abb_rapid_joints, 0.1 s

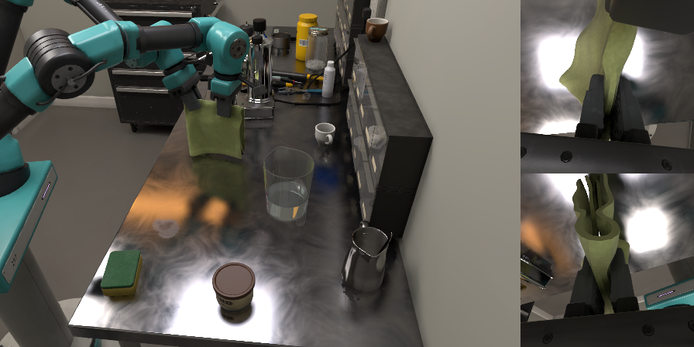R joints -28 59 49 -13 86 -121, 732 45 165, -10 4 -99, -45 -89 1, 10. L joints -22 28 107 -31 29 16, 651 89 169, 40 -21 -90, -45 -89 1, 11. Camera 690 -921 678, 11 79 -60, 99 -14 0
T_ROB_R: MoveAbsJ [-28.4,59.1,49.0,-12.8,85.5,-121.3], vmax, fine, tool0;
T_ROB_R: g_MoveTo 10.2;
T_ROB_L: MoveAbsJ [-21.6,28.2,106.7,-31.2,29.1,16.1], vmax, fine, tool0;
T_ROB_L: g_MoveTo 10.6;

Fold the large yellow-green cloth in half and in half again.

T_ROB_R: MoveAbsJ [-28.5,59.5,48.2,-12.7,85.9,-121.2], vmax, fine, tool0;
T_ROB_R: g_MoveTo 5.7;
T_ROB_L: MoveAbsJ [-21.3,28.1,106.5,-31.0,29.3,15.7], vmax, fine, tool0;
T_ROB_L: g_MoveTo 5.3;
